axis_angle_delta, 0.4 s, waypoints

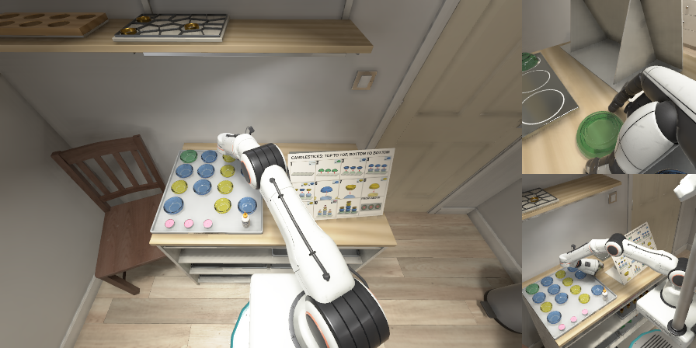R 705 82 21, 40 -47 -79, -77 -64 0, 61, tips 21 10 177, 21 121 178, 9 64 89, -14 61 80, -31 59 72. Base. Head 0 50. Camera 19 158 828, 64 0 -77, 0 -100 0

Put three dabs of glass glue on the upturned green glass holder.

position: 0.1 0.0 0.0; rotation: -0.83 -0.55 0.03 0.4; gripper: 7.0; thumb: 0.0 -0.6 0.0; index: 0.0 0.7 0.0; middle: -0.1 -0.2 1.4; ring: 0.0 -0.3 1.1; little: 0.1 -0.3 0.9
base: 0.0 0.0 0.0
head: -0.3 0.0
